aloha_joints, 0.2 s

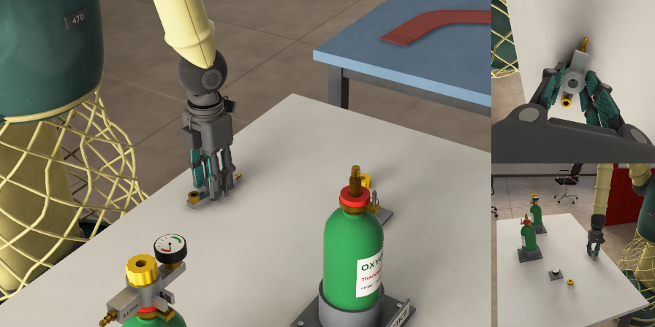R joints 135 -4 17 126 -44 -13 -14, 552 -72 34, 0 0 -100, 96 -29 0, 37. Torso joints 580. Camera 1220 -978 820, -45 70 -56, 85 52 -5
[2.354, -0.077, 0.294, 2.203, -0.776, -0.221, -0.252, 0.33, 0.580]

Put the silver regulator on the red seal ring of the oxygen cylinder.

[2.363, -0.070, 0.299, 2.207, -0.775, -0.228, -0.254, 0.00, 0.580]
